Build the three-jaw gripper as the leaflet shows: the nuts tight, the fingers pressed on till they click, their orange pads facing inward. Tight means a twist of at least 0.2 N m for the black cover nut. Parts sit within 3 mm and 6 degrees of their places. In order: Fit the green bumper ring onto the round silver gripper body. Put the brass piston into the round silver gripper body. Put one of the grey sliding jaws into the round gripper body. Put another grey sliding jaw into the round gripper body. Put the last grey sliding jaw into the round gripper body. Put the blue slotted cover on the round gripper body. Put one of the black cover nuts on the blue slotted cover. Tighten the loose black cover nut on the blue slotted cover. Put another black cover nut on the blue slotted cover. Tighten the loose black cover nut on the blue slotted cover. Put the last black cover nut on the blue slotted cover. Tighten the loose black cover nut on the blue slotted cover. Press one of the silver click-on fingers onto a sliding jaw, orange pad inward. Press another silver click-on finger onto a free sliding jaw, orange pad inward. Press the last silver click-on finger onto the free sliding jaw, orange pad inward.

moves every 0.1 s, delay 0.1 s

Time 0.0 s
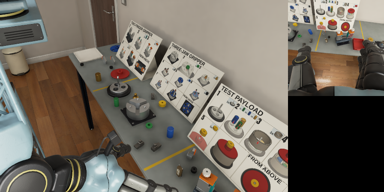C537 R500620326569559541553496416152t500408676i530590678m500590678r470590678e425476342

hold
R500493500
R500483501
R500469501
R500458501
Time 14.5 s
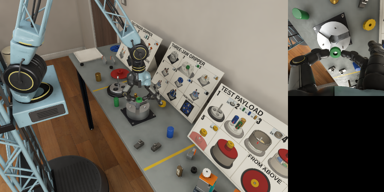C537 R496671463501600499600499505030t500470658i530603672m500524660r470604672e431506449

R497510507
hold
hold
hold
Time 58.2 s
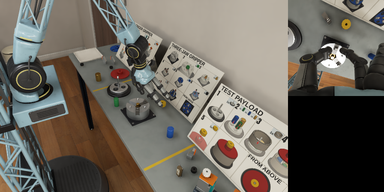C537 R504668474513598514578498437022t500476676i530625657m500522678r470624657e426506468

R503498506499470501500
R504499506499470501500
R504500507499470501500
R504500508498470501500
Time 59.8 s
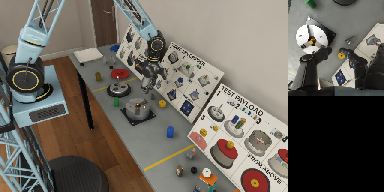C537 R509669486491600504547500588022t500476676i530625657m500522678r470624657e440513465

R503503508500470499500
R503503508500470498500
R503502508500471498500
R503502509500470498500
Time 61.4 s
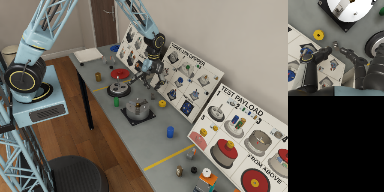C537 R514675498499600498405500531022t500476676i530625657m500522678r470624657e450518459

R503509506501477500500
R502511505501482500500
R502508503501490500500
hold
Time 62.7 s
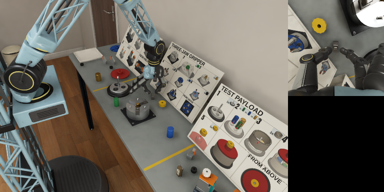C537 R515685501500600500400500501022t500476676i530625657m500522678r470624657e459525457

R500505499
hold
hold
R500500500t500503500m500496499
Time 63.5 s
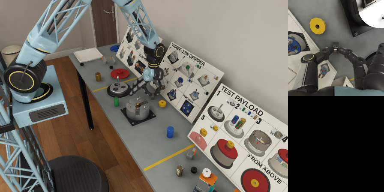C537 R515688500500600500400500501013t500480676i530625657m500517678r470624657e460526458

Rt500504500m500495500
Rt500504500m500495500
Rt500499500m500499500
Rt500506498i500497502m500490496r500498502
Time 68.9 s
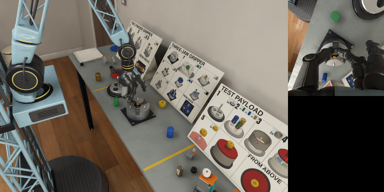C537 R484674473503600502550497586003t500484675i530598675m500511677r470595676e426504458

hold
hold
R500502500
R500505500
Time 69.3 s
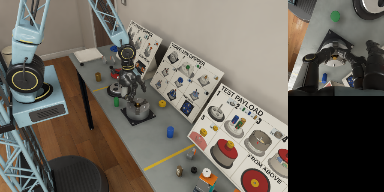C537 R484674472503600502550497586003t500484675i530598675m500511677r470595676e426505459

R500506500
R500505500t500513495i500499500m500480490
R500503500t500504498m500493497
Rt500499500i500501500m500501500
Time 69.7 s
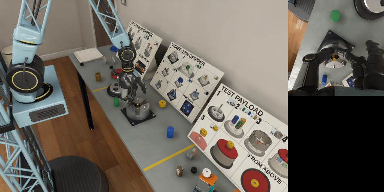C537 R484677472503600502550497586004t500484675i530597675m500511677r470595676e429506459

Ri500501500
hold
Rt500499500m500501500
Rt500497500m500503500
Rt500494500i500508495m500508500r500510495
Rt500493500i500515491m500507500r500519489
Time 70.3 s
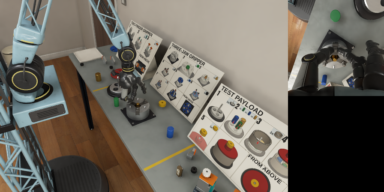C537 R484677473503600502550497586009t500481675i530598675m500514678r470595676e429506459

Rt500496500i500520487r500520488
Rt500499500i500515489r500518488
Ri500510492r500511492
Ri500505496r500508494
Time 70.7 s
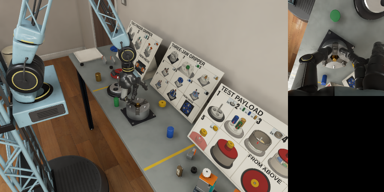C537 R484677473503600502550497586021t500476675i530616665m500521678r470614665e429506459

hold
Ri500505496
R500499500r500501499
R500492500
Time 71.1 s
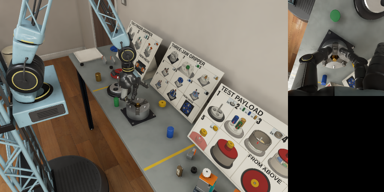C537 R484677473503600502550497586021t500476675i530623658m500521678r470624657e429506459

R500482500i500502498
R499471499
R500465499
R500462500
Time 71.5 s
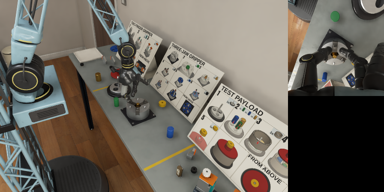C537 R484670472503600502550496586021t500476675i530623659m500521678r470625657e422503457

R501463501
R500471500
R500480500
R500490500
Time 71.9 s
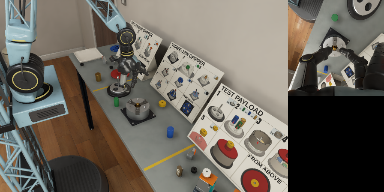C537 R484656472504600502550496586021t500476675i530623659m500521678r470625657e409498453

hold
hold
hold
B500500503
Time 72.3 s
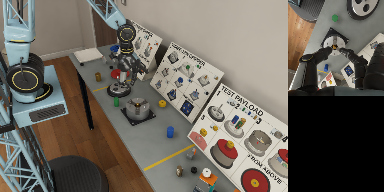C537 R484653472503600502550496586021t500476675i530623659m500521678r470625657e407498453

B500500514
B500500529
R500500501 B500500543
B500500555
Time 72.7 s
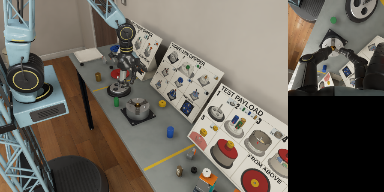C537 R483653477503600503547496588021t500476675i530623659m500521678r470625657e407498454

R500500501 B500500564
R499500501 B500500570
B500500571
B500500568
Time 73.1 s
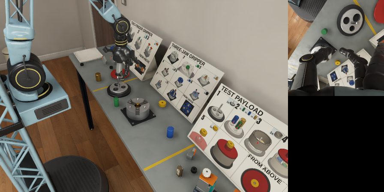C537 R474653497502600503531497595021t500476675i530623659m500521678r470625657e403498461

B500500561
B500500552
B500500540
B500500525
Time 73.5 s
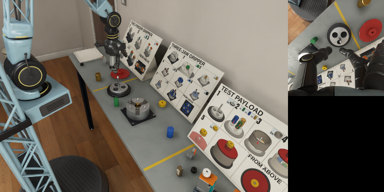C537 R461653516502600503514497599021t500476675i530623659m500521678r470625657e398498468

R501500499
hold
R501500499
hold
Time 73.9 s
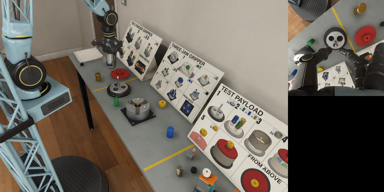C537 R458653520502600503509497600021t500476675i530623659m500521678r470625657e396498469

hold
R499489503t500497500m500504500
R498477508t500493500m500508500
R494468520500502500500t500490500m500510500
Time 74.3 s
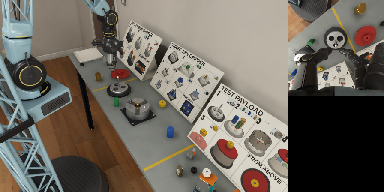C537 R458652520502600503509497600022t500476675i530623659m500522678r470625657e396497468

R488468531500503500500t500489500m500511500
R484474544500505500500
R481483550500506501500
R480493553500506501500
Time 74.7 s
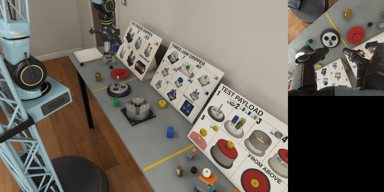C537 R453639531502600503514496599045t500465675i530623659m500534678r470625657e390496466

R480498554500506501500
R480501555500506501500
R481503555500507501500
R482505555501507500500
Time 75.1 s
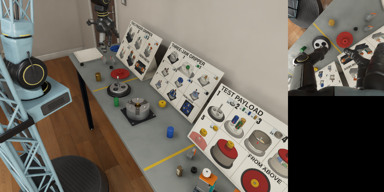C537 R445637554502600502522498597049t500463675i530623659m500535678r470625657e392498476

R482505555501507500500
R483506555501507501500
R486508555501508501500
R487508555501509500500
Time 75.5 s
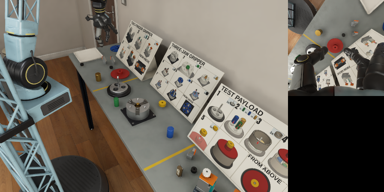C537 R437639577501600502533498594049t500463675i530623659m500535678r470625657e396503491

R488508555500509500500
R490508557501509500500
R492508557501510501500
R494507556501511501500
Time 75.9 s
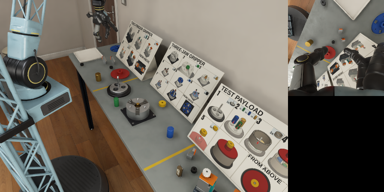C537 R432643600501600501545499589049t500463675i530623659m500535678r470625657e397512508

R496508556501511500500
R499508557501512500500
R501507558501513500500
R505507557501515500500
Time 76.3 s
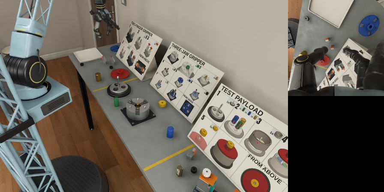C537 R430646623501600500559499581049t500463675i530623659m500535678r470625657e398523525

R508509556501515500500
R512510553501516500500
R515511550501516500500
R517513544501516500500
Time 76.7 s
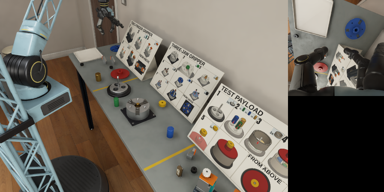C537 R433649646500600500575500566049t500463675i530623659m500535678r470625657e399541543

R519516538501515500500
R520520534501514500500
R519527529501513500500
R518535525501512500500
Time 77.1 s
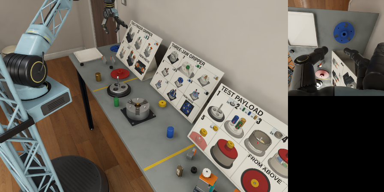C537 R439655663500600500588500548049t500463675i530623659m500535678r470625657e403563556

R514543519501509500500
R510548513501506500500
R505544507
R502533503
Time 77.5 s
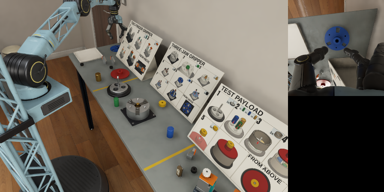C537 R445672672500600499593500536049t500463675i530623659m500535678r470625657e407585564

R500518501
hold
R500500500500500500500
hold
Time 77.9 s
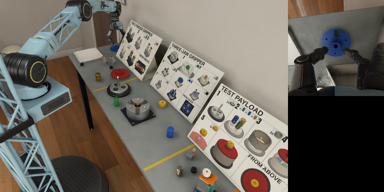C537 R445682673500600500594500535049t500463675i530623659m500535678r470625657e408590565

R501500500
hold
hold
R500507499
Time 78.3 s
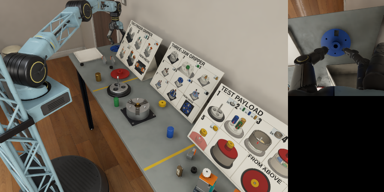C537 R445682673500600500594500535049t500463675i530623659m500535678r470625657e408591565

R500514499500501500500
R501518499
R501517500
R501514500
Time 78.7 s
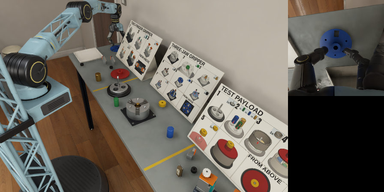C537 R445686672500600500594500535049t500463675i530623659m500535678r470625657e408593566

R500510500
R500505500
hold
hold
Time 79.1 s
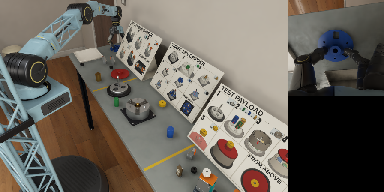C537 R445691672500600500594500535049t500463675i530623659m500535678r470625657e409595566

R500500499t500503500i500502498m500497500
Rt500504500m500496500
hold
Rt500504501m500496501
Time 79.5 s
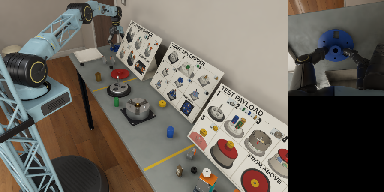C537 R445691672500600500594500535044t500465675i530622659m500533678r470625657e408595566

Rt500504501m500496501
Rt500504500m500496500
Rt500505500m500495500
Rt500501500m500495500
